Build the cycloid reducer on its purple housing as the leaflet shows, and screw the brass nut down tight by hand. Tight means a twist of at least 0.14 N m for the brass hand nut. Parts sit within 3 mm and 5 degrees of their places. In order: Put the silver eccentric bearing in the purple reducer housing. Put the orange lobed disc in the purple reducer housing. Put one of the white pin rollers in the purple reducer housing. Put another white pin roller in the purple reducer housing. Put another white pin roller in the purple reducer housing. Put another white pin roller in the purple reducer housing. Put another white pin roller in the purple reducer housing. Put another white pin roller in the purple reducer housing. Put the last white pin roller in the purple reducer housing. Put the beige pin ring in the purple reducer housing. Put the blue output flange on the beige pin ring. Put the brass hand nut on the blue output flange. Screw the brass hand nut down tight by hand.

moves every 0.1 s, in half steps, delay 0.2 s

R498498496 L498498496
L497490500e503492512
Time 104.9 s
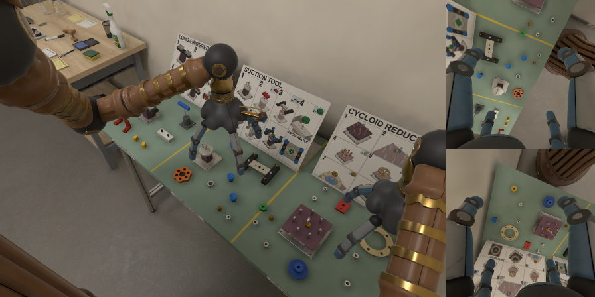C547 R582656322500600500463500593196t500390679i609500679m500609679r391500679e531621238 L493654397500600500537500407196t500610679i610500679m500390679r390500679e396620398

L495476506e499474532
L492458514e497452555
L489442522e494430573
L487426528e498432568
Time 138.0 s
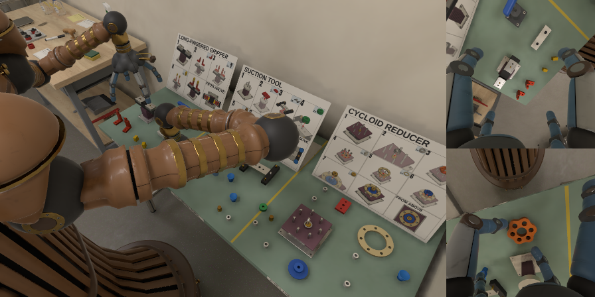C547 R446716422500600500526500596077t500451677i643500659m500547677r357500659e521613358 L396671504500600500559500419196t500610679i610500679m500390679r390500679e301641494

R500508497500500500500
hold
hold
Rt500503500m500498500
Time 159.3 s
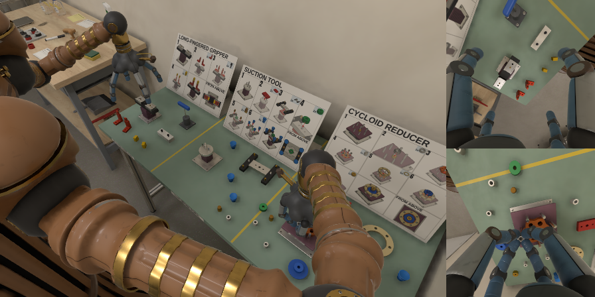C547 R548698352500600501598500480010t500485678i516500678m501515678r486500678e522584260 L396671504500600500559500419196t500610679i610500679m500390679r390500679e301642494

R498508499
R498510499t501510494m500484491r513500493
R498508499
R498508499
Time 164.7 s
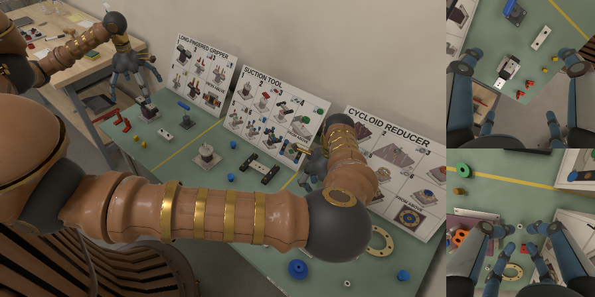C547 R572706388500600500598500518036t500472679i529500679m500528679r471500679e534598299 L396671504500600500559500419196t500610679i610500679m500390679r390500679e301641494

R498544499t500504499i494500498m500494498r506500498e496532509
R498530499t500501500i498500500m500498500r502500500e497524510
R498518496501500498500t500503499i496500499m500497499r505500499e500512510
R497508498t500506497i492500496m500493496r509500496e499508504
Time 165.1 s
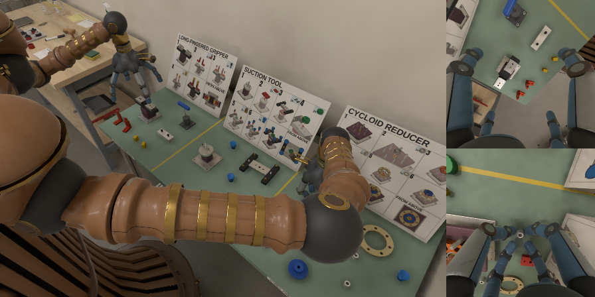C547 R571717388500600500598500518029t500476678i525500678m500524678r476500678e533604301 L396671504500600500559500419196t500610679i610500679m500390679r390500679e301641494

R498502499t500500501i500500501m500501500r499500500
Rm500502502
Rt500497502
Rt500502500i499500500m500501501r501500501
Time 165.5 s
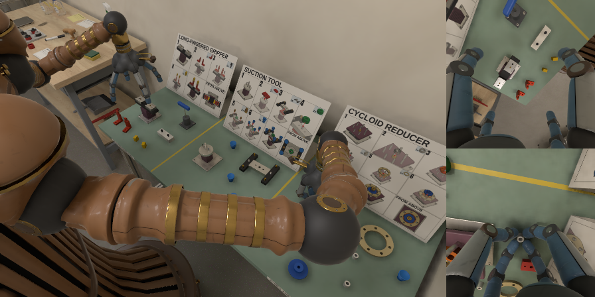C547 R571719388500600501598500519023t500478678i521500677m500521677r480500677e533605300 L396671504500600500559500419196t500610679i610500679m500390679r390500679e301641494

Rt500506500i495500500m500495500r504500501
hold
Rt500505500i495500500r505500500
Rt500506500i494500500m500495500r506500500
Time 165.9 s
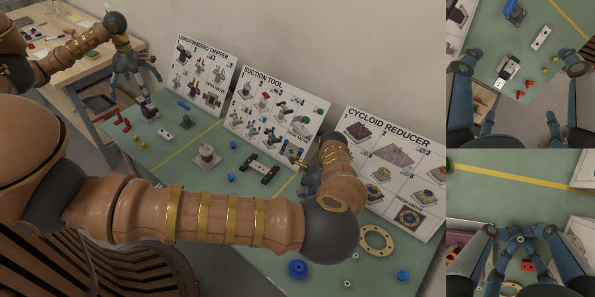C547 R571719388500600501598500519021t500481679i521500679m500521679r479500679e533605300 L396671504500600500559500419196t500610679i610500679m500390679r390500679e301641494

Rt500506500i495500500m500495500r506500500
Rt500504500i494500500m500495500r506500500
Rt500503498i496500498m500496498r505500497
Rt500507495i490500494m500490494r510500493
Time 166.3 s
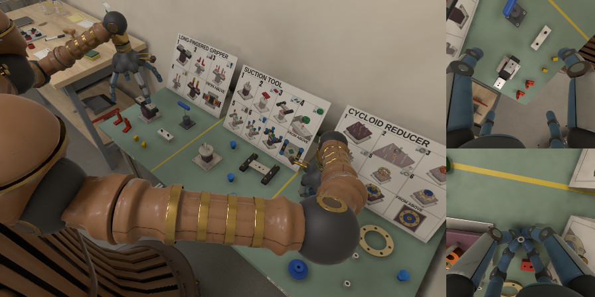C547 R571719388500600501598500519013t500486680i516500680m500518680r484500680e533605300 L396671504500600500559500419196t500610679i610500679m500390679r390500679e301641494

Rt500511493i485500490m500485490r515500490
Ri485500490m500484490r516500490
Rm500485491r515500491
Ri486500492
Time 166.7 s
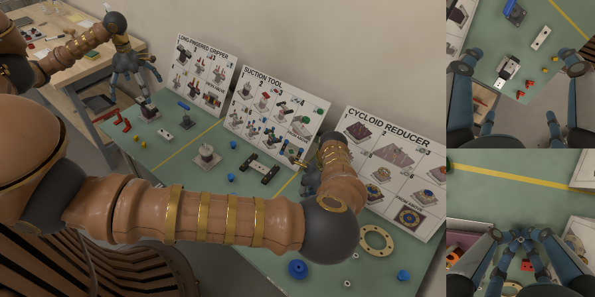C547 R571719388500600501598500519010t500487679i514500679m500516679r485500679e533605300 L396671504500600500559500419196t500610679i610500679m500390679r390500679e301641494

hold
hold
R500488497
R500476497
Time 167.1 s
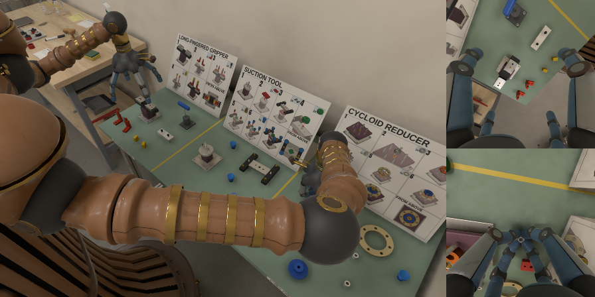C547 R571719388500600501598500519010t500487679i515500679m500516678r485500679e533605300 L396671504500600500559500419196t500610679i610500679m500390679r390500679e301641494

R498460496
R496446495e504470495
R494430488500498500500e502456484
R489422477e500454476
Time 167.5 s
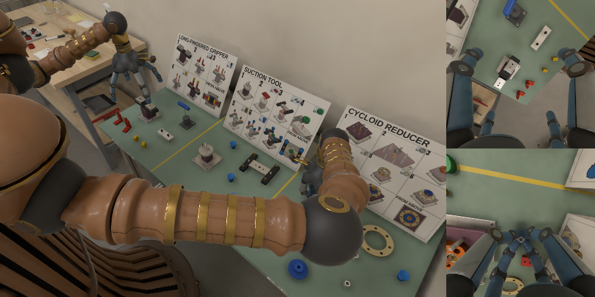C547 R571713388500600501598499518010t500487679i515500679m500516678r485500679e533600298 L396671504500600500559500419196t500610679i610500679m500390679r390500679e301642494

R482436457499496502500e494456456
R473458441499494502500
R476478438
R478492442500496503500
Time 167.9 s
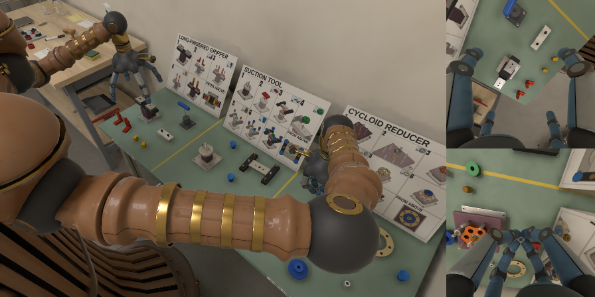C547 R568698381501600500598499521010t500487679i515500679m500516678r485500679e532589287 L396671504500600500559500419196t500610679i610500679m500390679r390500679e300641493

R481500452
R484502464499498502500e492494477 Le504500505
R488504476
R493504485
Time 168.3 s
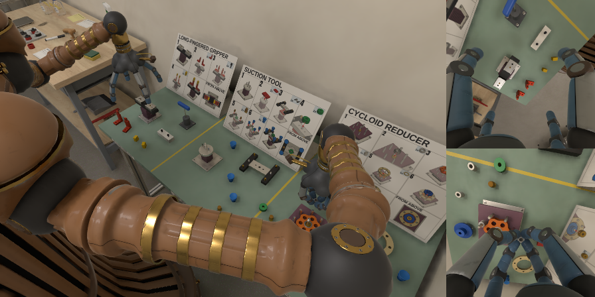C547 R564697370500600501597500524010t500487679i515500679m500516678r485500679e530588277 L396671504500600500559500419196t500610679i610500679m500390679r390500679e301641493

R497504490
hold
hold
hold
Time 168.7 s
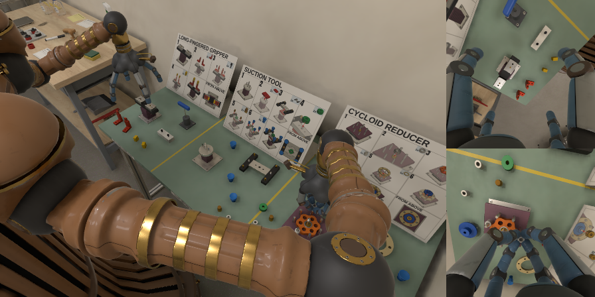C547 R563698367500600500597500524010t500487679i515500679m500516678r485500679e529588276 L396671504500600500559500419196t500610679i610500679m500390679r390500679e301641494

hold
R498500499500498500500
R496502499
R496506499
R498508499
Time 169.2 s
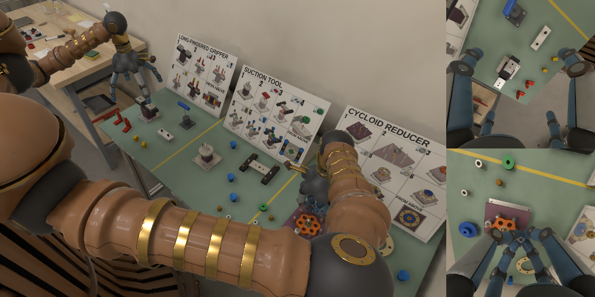C547 R562698367499600500597500525010t500487679i515500679m500516678r485500679e529588276 L396671504500600500559500419196t500610679i610500679m500390679r390500679e301641494

R500508497t500511494r514500492
R498508499
R498508499
R498508499
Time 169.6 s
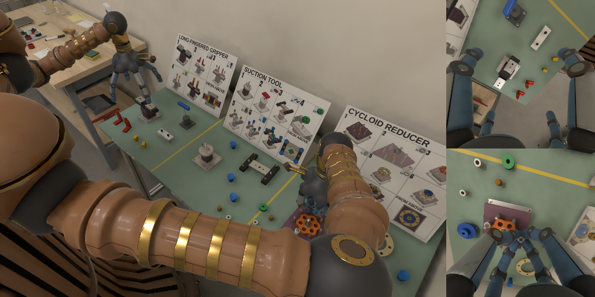C547 R562700367499600500597501525010t500487679i515500679m500516678r485500679e529590276 L396671504500600500559500419196t500610679i610500679m500390679r390500679e301641494

R498508499
R498508499
R500508500
R500508500
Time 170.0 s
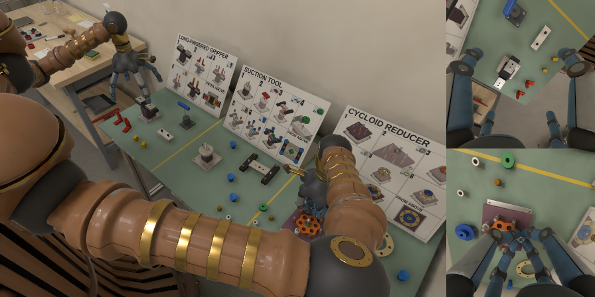C547 R562702367499600500597501525010t500487679i515500679m500516678r485500679e529591276 L396671504500600500559500419196t500610679i610500679m500390679r390500679e301641494

R498508499
R498508499
R500508500
hold
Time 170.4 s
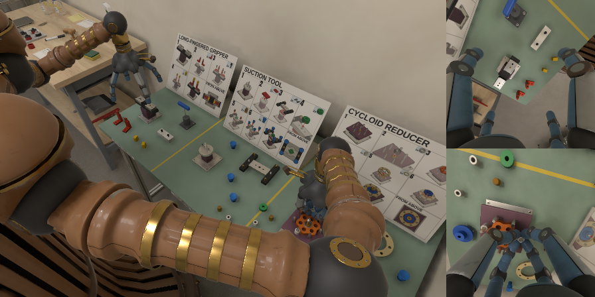C547 R562704367499600500597501525010t500487679i515500678m500516678r485500679e529593277 L396671504500600500559500419196t500610679i610500679m500390679r390500679e301641494

Rt500506497i493500496m500493496r507500496
Rt500501500i500501500m500500501r500501500
Rt500499500i501500500m500501500r499500500
Rt500498500i502500500m500501500r499500500
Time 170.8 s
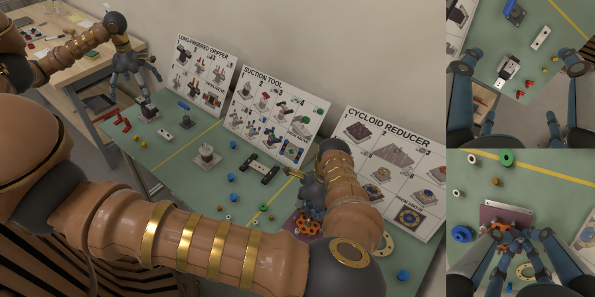C547 R562705367499600500597501525011t500486679i515500679m499517679r484500679e529593277 L396671504500600500559500419196t500610679i610500679m500390679r390500679e301641494

Rt500498499i502500499m500502499r499500499
Rt500497499i503500499m500503499r498500499
Rt500492499i506500500m501506500r493500499
Rt500491500m501504501
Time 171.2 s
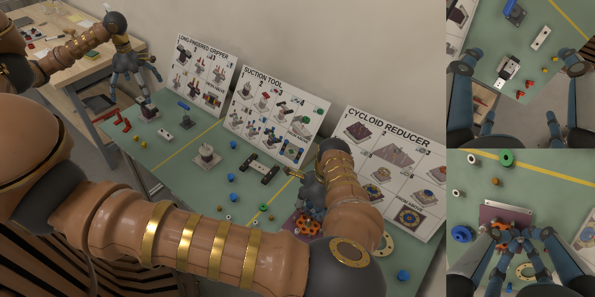C547 R563705367499600500597501525016t500484679i517500678m499519678r482500679e529593277 L396671504500600500559500419196t500610679i610500679m500390679r390500679e301641494

Rt500495501r497500501
Rt500499501
R498496499
R498496499t500501500
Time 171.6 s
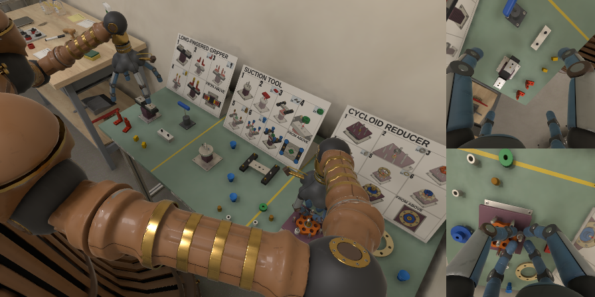C547 R563705367500600500597500525027t500476679i522500678m500523679r477500679e529593277 L396671504500600500559500419196t500610679i610500679m500390679r390500679e301641494

R498496499
hold
hold
hold
R498480499e502482504
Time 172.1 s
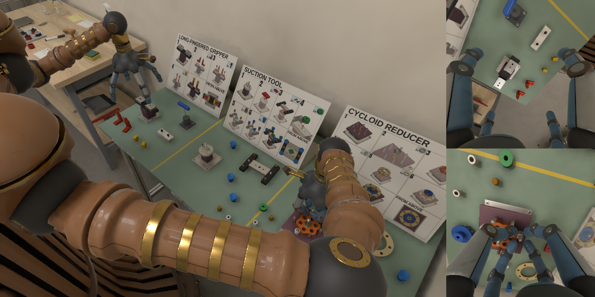C547 R562705367499600500597500525026t500477679i522500678m500523679r477500679e529593277 L396671504500600500559500419196t500610679i610500679m500390679r390500679e301641494

R494462498501498498500t500497500i503500501m500502500r498500500
R475446497500490497500t500492500i508500501m500508500r492500500
R449442495500480500500t500490500i510500500m500509500r490500500
R422458495499470502500t500493500e493466483
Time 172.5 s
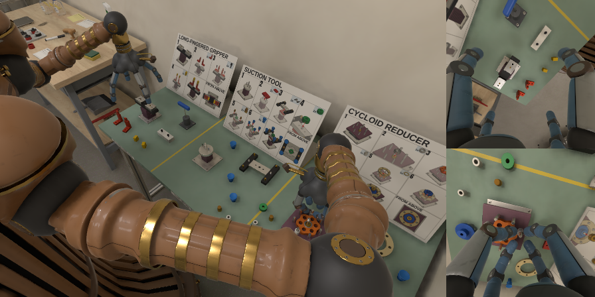C547 R560698367501600500596499528032t500474679i525500679m500525679r475500679e529587275 L396671504500600500559500419196t500610679i610500679m500390679r390500679e301641494

R403480494499462502500m500504500r496500500e493474485
R396494497500458500500e496486492
R396500497500458500500e497494493
R395504495499460502500e500496503
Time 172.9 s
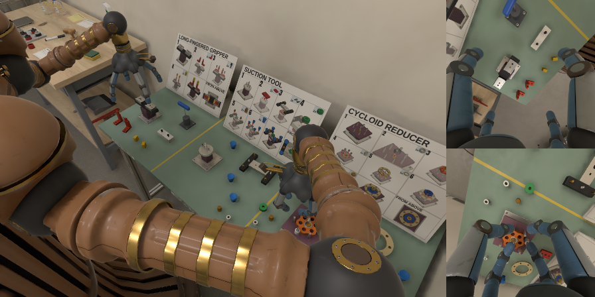C547 R541692367501600500585499553046t500467679i533500679m500532679r468500679e527581271 L396671504500600500559500419196t500610679i610500679m500390679r390500679e301641494

R397510495500462503500e501502508
R418520497500468503500
R441530497499476502500
R468534497499486502500
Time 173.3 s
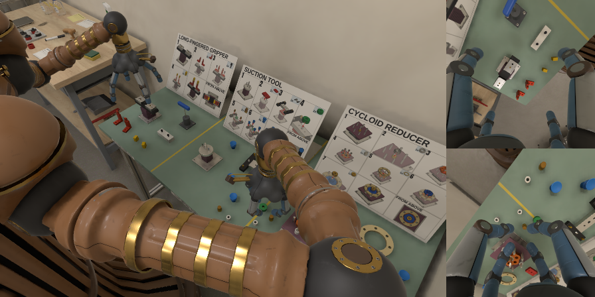C547 R520694366501600501566499575046t500467679i533500679m500533679r468500679e527580271 L396671504500600500559500419196t500610679i610500679m500390679r390500679e301641494

R490528497
hold
R500502497
hold
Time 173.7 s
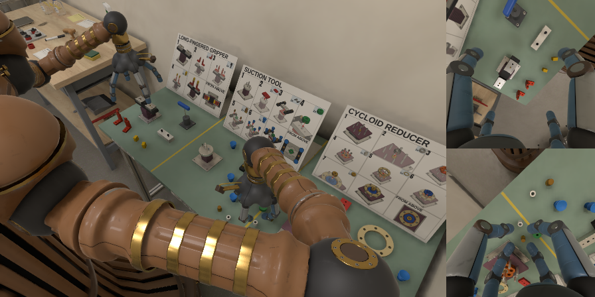C547 R515700366500600500561500579046t500467679i533500679m500533679r468500679e528585272 L396671504500600500559500419196t500610679i610500679m500390679r390500679e301641494

hold
R500516497t500503500i498500500m500497500r503500500
R500536497t500505500i495500500m500495500r505500500
R500552497502500501500t500505500m500495500r505500500e503536510 Le504500501
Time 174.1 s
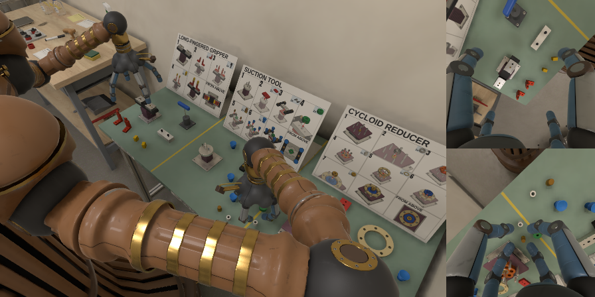C547 R515701366500600500562500579045t500468679i533500679m500532679r468500679e528586272 L396671504500600500559500419196t500610679i610500679m500390679r390500679e301641494

R500560497t500505500i495500500m500494500r506500500e503540507
R498556496t500505500i495500500m500495500r505500500e501542508
R498546496t500502499i498500499m500497499r503500499e501534508
R498530499t500505498i492500497m500492497r508500497
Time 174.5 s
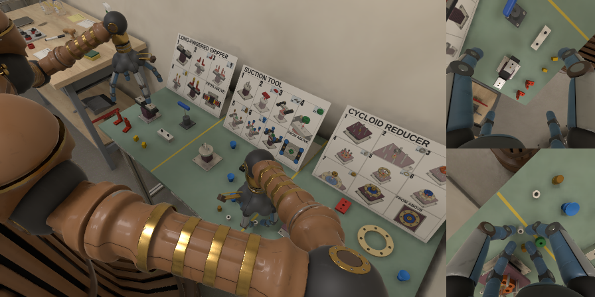C547 R516714365499600500562500579032t500475679i527500679m500526679r474500679e528594274 L396671504500600500559500419196t500610679i610500679m500390679r390500679e301641494

R498518499t500501499i499500499m500498499r502500499
R500508497t500504499i495500498m500494498r506500498
Rt500506497i492500496m500491495r509500495
R498498499t500507496i489500495m500489494r511500494
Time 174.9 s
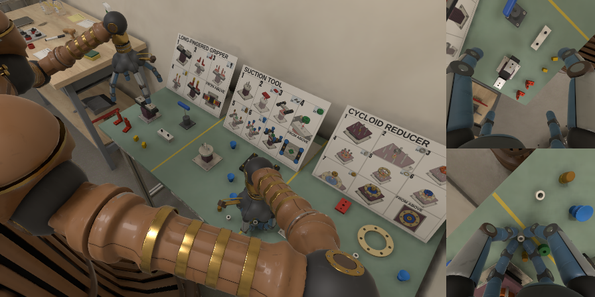C547 R516719365500600500562500579024t500478678i523500677m500521677r479500677e528598274 L396671504500600500559500419196t500610679i610500679m500390679r390500679e301641494

Rt500498502i503500503m500503503r497500503
Rt500495503i506500503m500507504r494500504
Rt500500501i500501500m500501500r500501500
Rt500508497i490500495m500490495r510500495
